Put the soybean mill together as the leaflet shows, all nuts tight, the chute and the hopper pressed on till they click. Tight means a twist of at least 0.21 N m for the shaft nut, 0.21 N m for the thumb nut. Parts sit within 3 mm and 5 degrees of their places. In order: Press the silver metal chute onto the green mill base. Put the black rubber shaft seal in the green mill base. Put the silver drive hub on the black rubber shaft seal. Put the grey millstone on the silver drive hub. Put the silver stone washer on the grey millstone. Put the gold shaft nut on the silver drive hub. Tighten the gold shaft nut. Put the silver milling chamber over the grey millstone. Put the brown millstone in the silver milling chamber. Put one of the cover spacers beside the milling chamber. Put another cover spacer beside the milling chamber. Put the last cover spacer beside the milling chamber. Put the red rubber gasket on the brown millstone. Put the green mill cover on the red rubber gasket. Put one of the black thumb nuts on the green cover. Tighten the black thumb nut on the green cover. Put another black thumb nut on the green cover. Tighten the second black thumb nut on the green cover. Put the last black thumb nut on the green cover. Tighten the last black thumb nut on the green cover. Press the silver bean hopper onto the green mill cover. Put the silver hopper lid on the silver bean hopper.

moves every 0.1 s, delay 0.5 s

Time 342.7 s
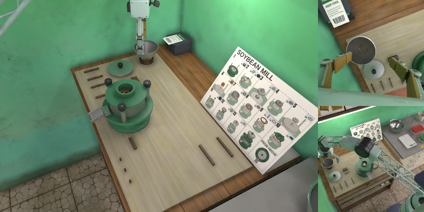C546 R479671530498600498496498400149e425540435

hold
hold
hold
hold
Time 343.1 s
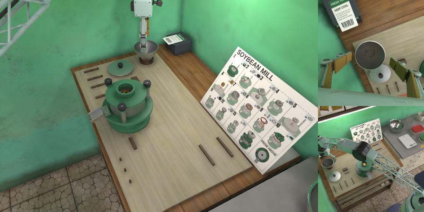C546 R481674538499600499496499400149e427554441

R500511500
R501520500
R501523500
R501515500
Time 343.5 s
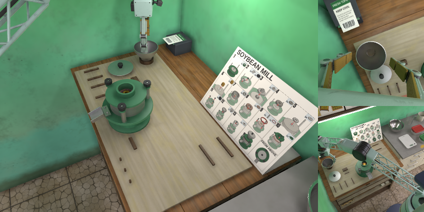C546 R482674539500600500496500400149e427553441

hold
R501502500
R500500500
R500500500500500500468
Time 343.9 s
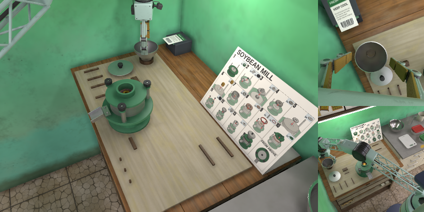C546 R482679539500600500496500400149e427555441

hold
hold
hold
hold
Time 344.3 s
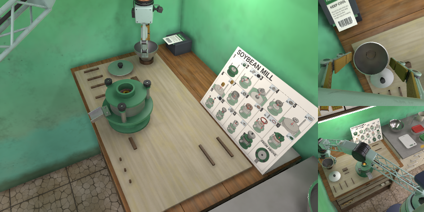C546 R482682539500600500496500400149e428558442

hold
hold
hold
R500485500
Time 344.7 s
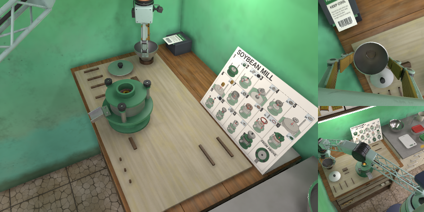C546 R482682539500600500496500400130e428558442

R500471496
R498462482
R495465468
R492468455
R492469449499499501500
R492473445
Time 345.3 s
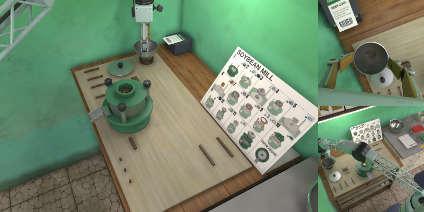C546 R482679539500600500496500400130e428557441

R492473442
R491473442
R491473441497499501500
R492473440
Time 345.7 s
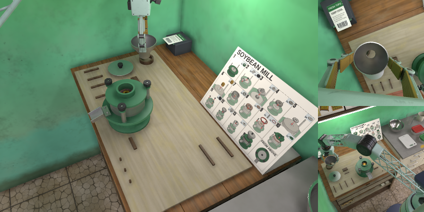C546 R480665524501600503496503400130e425534432

R491472439
R491473440496499502500
R491474441
R491476442
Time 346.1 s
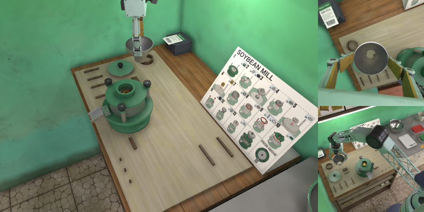C546 R476654500501600503497503400130e422509416

R491478441
R491482442
R492489445498499501500
R493495452
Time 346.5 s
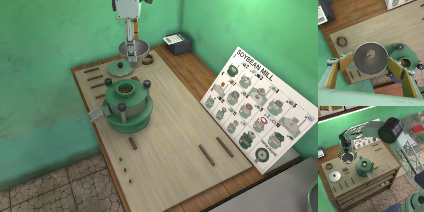C546 R473643475501600503499503400130e417490398

R496500461
R497503472
R500506483497500501500
R501507493
